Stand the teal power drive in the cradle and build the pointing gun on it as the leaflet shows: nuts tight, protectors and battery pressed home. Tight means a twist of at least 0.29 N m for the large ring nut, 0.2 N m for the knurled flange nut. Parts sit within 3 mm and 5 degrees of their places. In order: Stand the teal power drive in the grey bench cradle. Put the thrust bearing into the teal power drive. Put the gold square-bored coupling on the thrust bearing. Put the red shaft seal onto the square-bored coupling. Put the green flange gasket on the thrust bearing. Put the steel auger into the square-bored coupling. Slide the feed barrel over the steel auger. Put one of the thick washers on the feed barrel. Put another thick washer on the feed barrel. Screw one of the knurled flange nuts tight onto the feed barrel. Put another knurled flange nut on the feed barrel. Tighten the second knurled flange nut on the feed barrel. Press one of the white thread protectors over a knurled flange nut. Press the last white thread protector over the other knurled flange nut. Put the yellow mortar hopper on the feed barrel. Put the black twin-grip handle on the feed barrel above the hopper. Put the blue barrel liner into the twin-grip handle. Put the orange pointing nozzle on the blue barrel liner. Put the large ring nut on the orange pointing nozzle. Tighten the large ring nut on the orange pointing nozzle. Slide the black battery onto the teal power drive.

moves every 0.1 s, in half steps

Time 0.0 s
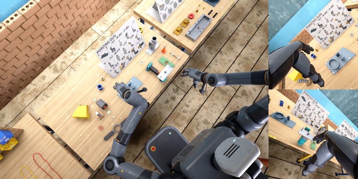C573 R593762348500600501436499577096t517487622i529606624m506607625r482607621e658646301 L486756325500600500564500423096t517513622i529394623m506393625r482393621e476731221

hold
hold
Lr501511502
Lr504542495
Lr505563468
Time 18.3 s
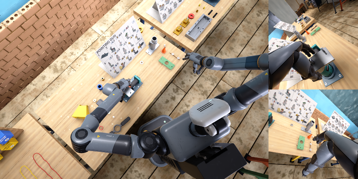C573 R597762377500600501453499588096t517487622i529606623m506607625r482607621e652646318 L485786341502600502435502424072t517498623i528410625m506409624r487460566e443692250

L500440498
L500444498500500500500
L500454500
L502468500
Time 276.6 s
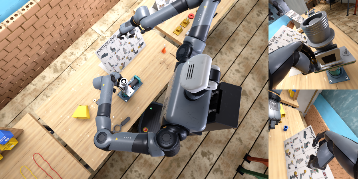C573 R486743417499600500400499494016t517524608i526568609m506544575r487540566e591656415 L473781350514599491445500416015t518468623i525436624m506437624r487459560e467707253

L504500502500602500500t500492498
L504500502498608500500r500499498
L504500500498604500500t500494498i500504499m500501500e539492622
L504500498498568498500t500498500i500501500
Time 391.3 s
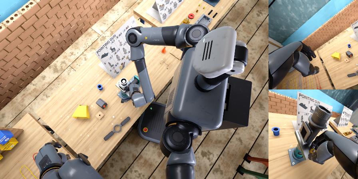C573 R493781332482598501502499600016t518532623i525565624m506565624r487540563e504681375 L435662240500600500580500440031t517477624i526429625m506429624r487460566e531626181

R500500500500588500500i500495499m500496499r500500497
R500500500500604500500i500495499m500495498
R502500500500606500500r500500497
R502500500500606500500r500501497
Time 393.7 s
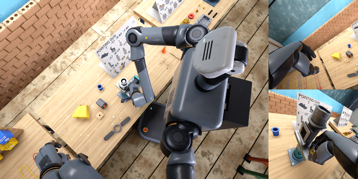C573 R493781332482598502503499600019t517530623i525565624m506565624r487540566e504681375 L435662240500600500580500440031t517477624i526429625m506429624r487460566e531626181

R500500498500588502500t500505498i500498499m500499499
R500500498500604500500t501504499i500499500r500500497
R500500498500606498500t502504499i500498500m500499500r500500497
R500500500500604498500t502505499i500497499m500498499
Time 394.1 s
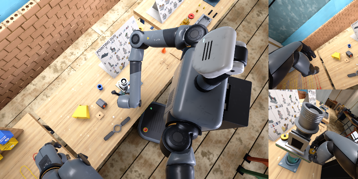C573 R493781331488598514573499569018t517531623i525565624m506565624r487540562e508690376 L435662240500600500580500440031t517477624i526429625m506429624r487460566e531626181

R498500500500598500500t501505499i500497499
R500500502500558500500t500502500i500499500m500500499r500500501
R500500502500508500500t500499500i500501500m500501500
R502500502500454500500t500499500i500502500m500503501
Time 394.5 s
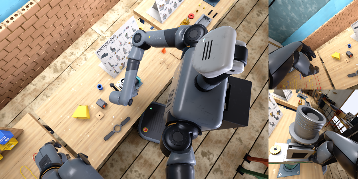C573 R493781332492598517589499545019t516529623i525565624m506565623r487540562e511693378 L435662240500600500580500440031t517477624i526429625m506429624r487460566e531626181

R502500500500412500500t500498500i500503500m500503501r500500501
R502500500500396500500
R502500502500392500500t501501501i500499501m500499501r500500504
R502500502500394500500t501501500i500500501m500500501
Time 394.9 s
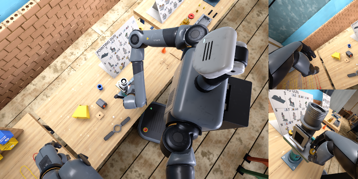C573 R493781332483598507531499595022t516528623i525567625m506567624r487540565e507687376 L435662240500600500580500440031t517477624i526429625m506429624r487460566e531626181

R502498502500402500500t501506499i500498500m500498500r500500502
R502498502498442500500t500501500m500499500r500500501
R500500500498492500500t500504499i500496499m500497499
R500502500500546500500t501508498i500495499m500496499r500500498
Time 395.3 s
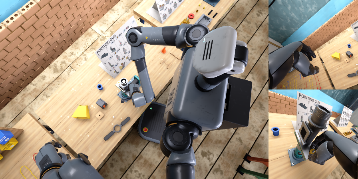C573 R493781332482598501503499600018t517531623i525565624m506565624r487540566e504681376 L435662240500600500580500440031t517477624i526429625m506429624r487460566e531626181

R500500498500588500500t501510497i500495498m500495498r500500497
R500500498500604500500i500495499
R500500498500606500500t501510497m500496498r500500497
R500500498500608500500r500500497
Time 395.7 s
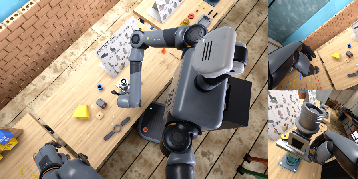C573 R493781332487598514572500569016t517532623i525564624m506564624r487540562e509690376 L435662240500600500580500440031t517477624i526429625m506429624r487460566e531626181

R500500500500598500500t501507498m500497499r500500498
R500500500500558498500t500502500i500498500m500499500r500500501
R502500498500508500500t500499500i500501500m500501500r500500502
R504500498500454500500t500499500i500502500m500502500e484484490
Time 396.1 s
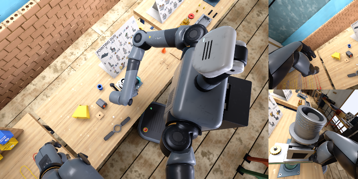C573 R493781332492598517589500545018t517530623i525565625m506564624r487540563e512694378 L435662240500600500580500440031t517477624i526429625m506429624r487460566e531626181

R504500500500412500500t500499500i500503500m500503500
R502498500500394500500t500499500i500503500
R502498502500392500500m500502500
R500500504500392500500t500499500
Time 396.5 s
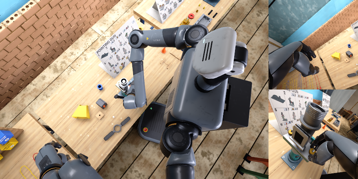C573 R493781332483598507532499595022t517529623i525568625m506567624r487540563e507687376 L435662240500600500580500440031t517477624i526429625m506429624r487460566e531627181

R500500504500400500500t500497500i500501500r500500502
R502500502500438500500t500497500m500501501r500500503
Rt500497501r500500503
R500500500500498500500
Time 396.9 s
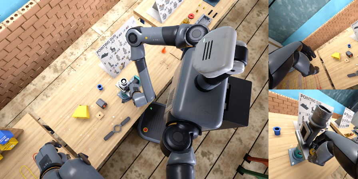C573 R493781332482598500494499600027t517526624i525569625m506568625r487540566e504681376 L435662240500600500580500440031t517477624i526429625m506429624r487460566e531627181

Rt500499500m500501500
hold
Rt500499500i500501500
R498500500500502492500
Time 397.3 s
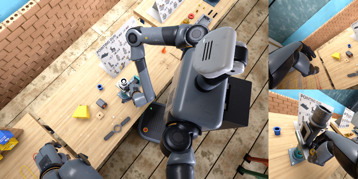C573 R493781332483599501495499600028t517525624i526569625m506569625r487540566e504681376 L435662240500600500580500440031t517477624i526429625m506429624r487460566e531627181

R496500500500508484500
R496500500500538486500
R498500500500562494500
R500500500500546500500
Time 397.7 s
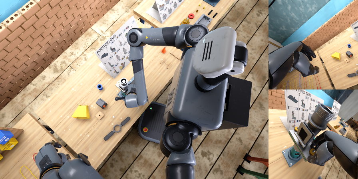C573 R493781332491600504525499597029t516524624i526569625m506569625r487540566e505684376 L435662240500600500580500440031t517477624i526429625m506429624r487460566e531627181

R502500500500518500500
hold
hold
R500498502
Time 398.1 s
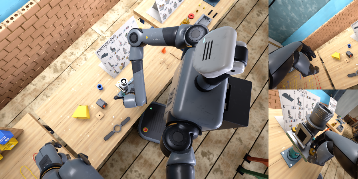C573 R493781332491600504528499596029t516524624i526569625m506569625r487540566e506684376 L435662240500600500580500440031t517477624i526429625m506429624r487460566e531627181

R500498502t500504500i500497500m500497500
R500500502t500506500i500495500m500495500
Ri500495500m500495500
Rt500505500i500495500m500495500
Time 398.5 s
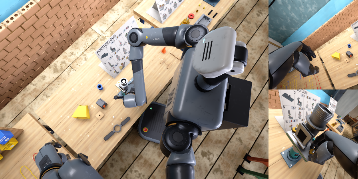C573 R493781332491600504528499596019t516529624i525565625m506565625r487540566e506684376 L435662240500600500580500440031t517477624i526429625m506429624r487460566e531627181

Rt500505500i500495500m500495500
Rt500500499i499495500m500499500
Rt501508498i500496499m500496499
Rt503523492i499490496m500490495r500500498
Rt504535485i499484493m500484492r500500497
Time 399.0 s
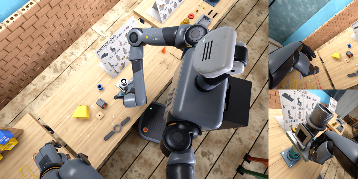C573 R493781332491600504528499596014t517531623i525562624m506562624r487540565e506684376 L435662240500600500580500440031t517477624i526429625m506429624r487460566e531627181

Rt503528489i499487495m500488494
R502500500500502500500t504528489m500487494r500500497
R502498500500518500500r500500497
R502498500500534500500
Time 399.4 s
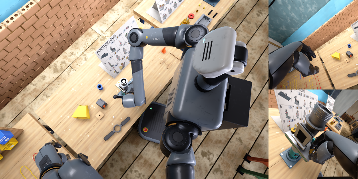C573 R493781332492600505537499593013t516532623i525562624m506562624r487540561e506685376 L435662240500600500580500440031t517477624i526429625m506429624r487460566e531627181

R502500500500542500500t504529488i499486495r500500497
R502498500500542500500t505533485i499484494m500485493
R502498500500542500500r500501497
R502500500500540500500t506536483i499482493m500483492
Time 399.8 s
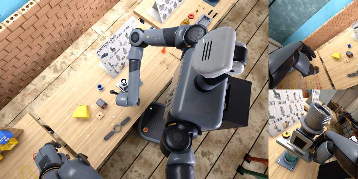C573 R493781332493600507564499577013t516532623i525561624m506562624r487541558e508688377 L435662240500600500580500440031t517477624i526429625m506429624r487460566e531627181

R502498500500524500500t506537482i498481492m500482491
R502498500500508500500r500501499
hold
hold
hold
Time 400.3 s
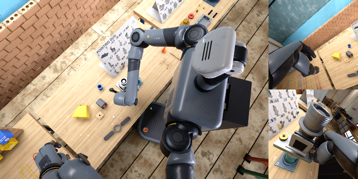C573 R493781332494600508570499572013t515532623i525561624m506562624r487542557e509689378 L435662240500600500580500440031t517477624i526429625m506429624r487460566e531627181

R502498500500516502500
R502500500500532502500
R502500500500536500500
R502498500498534500500
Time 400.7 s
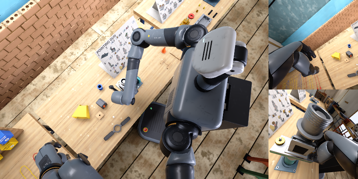C573 R493781332495599509582499557013t515532623i525561624m506562624r487542557e510690379 L435662240500600500580500440031t517477624i526429625m506429624r487460566e531627181

R504498500498522500500
R504500498500508500500t508537481r500501499
hold
hold
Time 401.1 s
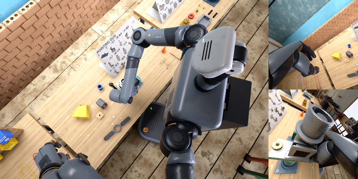C573 R493781332495599509587500549013t514532623i525561624m506562624r486543556e511691380 L435662240500600500580500440031t517477624i526429625m506429624r487460566e531627181

R502498500
hold
Rt509537482
hold
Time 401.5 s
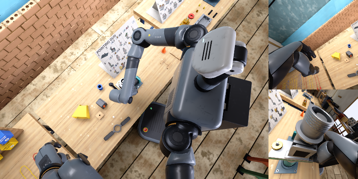C573 R493781332495600509587500549013t515532623i525561624m506562624r486543556e511691380 L435662240500600500580500440031t517477624i526429625m506429624r487460566e531627181

Rt507529488i499486495m500486494
Rt502510497i500495498m500495498
Rt499500500i500501500m500501500
Rt499499500i500501500m500501500
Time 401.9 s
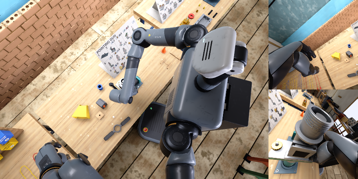C573 R493781332495599509587500549017t515530624i525562624m506563624r486543556e511691380 L435662240500600500580500440031t517477624i526429625m506429624r487460566e531627181

Rt499499500i500502500m500502500
Rt500499499i500502500m500502500
Rt500495499i501505500m500506500r500499502
Rt501493500i501508500m500506500r500499505
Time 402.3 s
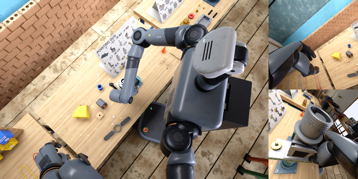C573 R494781332495600509587500549024t515526623i525567624m506567624r486542557e511691380 L435662240500600500580500440031t517477624i526429625m506429624r487460566e531627181

R500500500t501495500i500505500m500504500r500499506
Rt501499500i500501500m500501500r500499505
Rt501501500i500499500r500499505
Rr500499504
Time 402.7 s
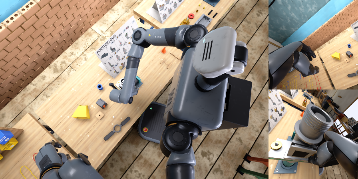C573 R494781332495600509587500549030t516524623i526569624m506570624r487541564e511691380 L435662240500600500580500440031t517477624i526429625m506429624r487460566e531627181

Rr500499503
hold
Rr500500501
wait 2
R500500500500498500500
R500500500500490500500
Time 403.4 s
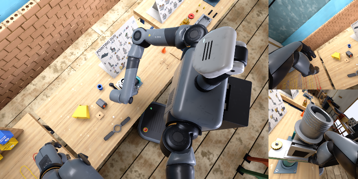C573 R493781332495600509586500550029t516524623i526569624m506570624r487540567e511691380 L435662240500600500580500440031t517477624i526429625m506429624r487460566e531627181

R500500500500456500500
R502500500500420500500
R502500500500402500500
R502500500500406500500
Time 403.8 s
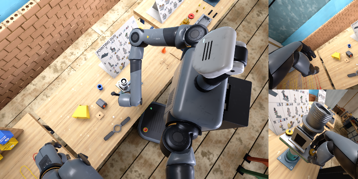C573 R493781332492600505543499590029t517524623i526569624m506570624r487540567e508687378 L435662240500600500580500440031t517477624i526429625m506429624r487460566e531627181

R502498500500444500500
R502498500500482500500
hold
hold
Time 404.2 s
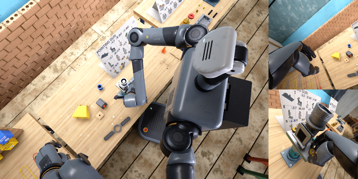C573 R493781332491600503528499596029t517524623i526569624m506570624r487540567e506685377 L435662240500600500580500440031t517477624i526429625m506429624r487460566e531627181

R498502500
Rt500502500i500498500m500497500
Rt500504500i500496500m500495500
R500500502i500496500m500495500
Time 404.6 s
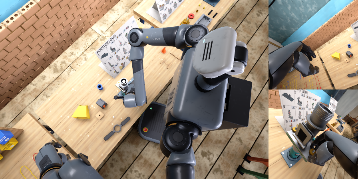C573 R493781332491600503528499596024t517527623i525567624m506566625r487540567e506685377 L435662240500600500580500440031t517477624i526429625m506429624r487460566e531627181

Rt500503500i500496500m500495500
Rt500503500i500496500m500495500
Rt500503500i500496500m500495500
Rt500498500i500496500m500501500
Rt501500500i500499500m500499499
Rt502515496i500494498m500492497r500500499
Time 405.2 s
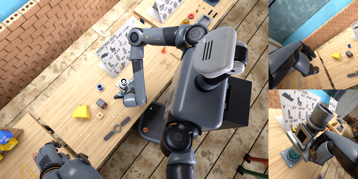C573 R493781332491600504528499596018t517528623i525562625m506563625r487540567e506685377 L435662240500600500580500440031t517477624i526429625m506429624r487460566e531627181

Rt503527491i499488495m500486494r500500497
R500500498500502500500t502523492i499489496m500488495
R500498500500518500500t503525491i499488496m500487494r500500497
R500498500500534500500r500500497
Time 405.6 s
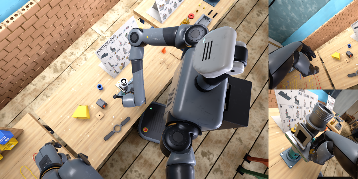C573 R493781332492600504537499593014t516531623i525561624m506561624r487540563e507686377 L435662240500600500580500440031t517477624i526429625m506429624r487460566e531627181

R500500500500542500500m500486494r500500497
R500500498500544500500t505529488i499487494m500484492r500500497
R500498498500542500500t506532486i499485494m500483492r500500497
R502498498500540500500t507535483i499483493m500481490
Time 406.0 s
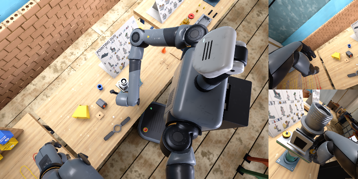C573 R493781332493600507564499577013t514531623i525561624m506562625r487541559e509689378 L435662240500600500580500440031t517477624i526429625m506429624r487460566e531627181

R502498498500526500500r500501498
Rt508534484r500501498
Rm500480490
hold
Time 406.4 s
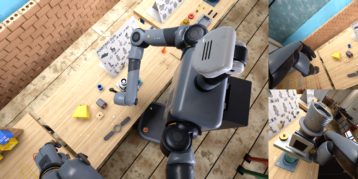C573 R493781332494600507570499572013t515532623i525561624m506562625r487541557e509690378 L435662240500600500580500440031t517477624i526429625m506429624r487460566e531627181

Rt508534484r500501499
hold
hold
R502498500500516500500
R502498500500532500500
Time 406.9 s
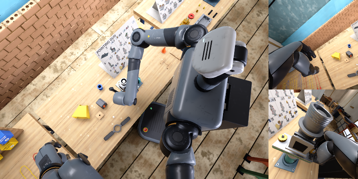C573 R493781332494600508575499566013t515532623i525561624m506561625r486542556e510690379 L435662240500600500580500440031t517477624i526429625m506429624r487460566e531627181

R500500500500536500500e506502506
R502500498500534502500
R502498498500522502500
R502498498500510500500
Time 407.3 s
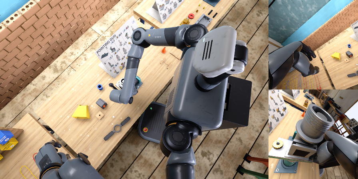C573 R493781332495600509586500551013t514532623i525561624m506562625r486542556e511691380 L435662240500600500580500440031t517477624i526429625m506429624r487460566e531626181

Rt510534484
hold
hold
hold
Rt504519494i499491497m500490496
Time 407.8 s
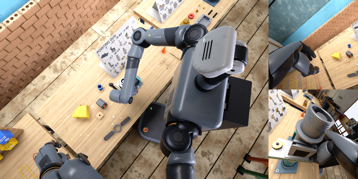C573 R493781332495600509587500550013t516531623i525561624m506562625r486542556e511691380 L435662240500600500580500440031t517477624i526429625m506429624r487460566e531626181

Rt499500500i500499500m500499500
Rt500499500i500501500m500501500
Rt501499500i500501500m500501500
R500500498t501499499i500502499m500502499
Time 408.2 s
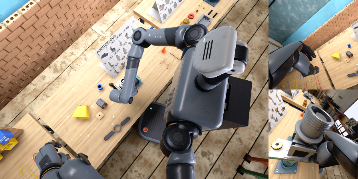C573 R493781332495600509587500550019t515528623i525563625m506563625r486542556e511691380 L435662240500600500580500440031t517477624i526429625m506429624r487460566e531626181

Rt500498500i500502500m500503500
Rt501494500i501507500m500506500r500499504
Rt501495500i501507500r500498506
Rt501497500i500504500r500498508
